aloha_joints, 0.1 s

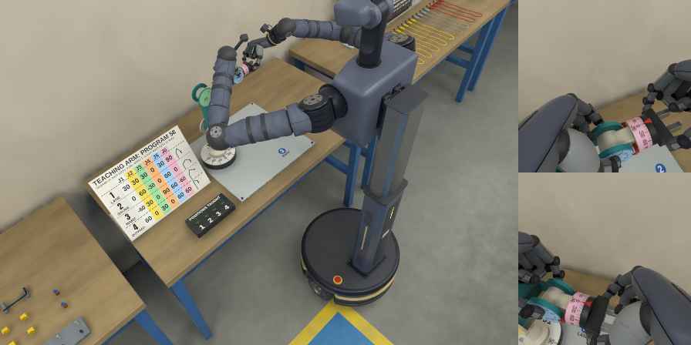R joints 74 18 -64 99 49 -73 85, 572 92 1237, -1 57 -82, 100 2 0, 31, tips 15 15 124, 16 78 125, 6 44 72, -10 40 63, -21 39 57. L joints 72 54 -54 110 69 -74 59, 570 179 1246, 1 -40 -92, -100 -1 0, 23, tips 15 -21 124, 15 -74 125, 6 -44 72, -10 -40 64, -21 -39 58. Torso joints 851. Base. Camera -571 951 2232, 52 -37 -77, -67 -74 -9
[1.251, 0.938, -0.941, 1.915, 1.210, -1.283, 1.037, 0.24, 0.015, -0.021, 0.124, 0.015, -0.074, 0.125, 0.006, -0.044, 0.072, -0.010, -0.040, 0.064, -0.021, -0.039, 0.058, 1.297, 0.308, -1.117, 1.735, 0.854, -1.268, 1.489, 0.32, 0.015, 0.015, 0.124, 0.016, 0.078, 0.125, 0.006, 0.044, 0.072, -0.010, 0.040, 0.063, -0.021, 0.039, 0.057, 0.851, 0.000, 0.000, 0.000]

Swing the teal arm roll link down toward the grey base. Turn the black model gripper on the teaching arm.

[1.250, 0.940, -0.940, 1.916, 1.211, -1.283, 1.036, 0.08, 0.018, -0.054, 0.113, 0.020, -0.039, 0.113, 0.006, -0.044, 0.069, -0.010, -0.040, 0.061, -0.020, -0.039, 0.056, 1.272, 0.324, -1.134, 1.788, 0.753, -1.236, 1.519, 0.16, 0.018, 0.051, 0.114, 0.019, 0.044, 0.115, 0.006, 0.044, 0.069, -0.010, 0.040, 0.061, -0.020, 0.039, 0.055, 0.851, 0.000, 0.000, 0.000]
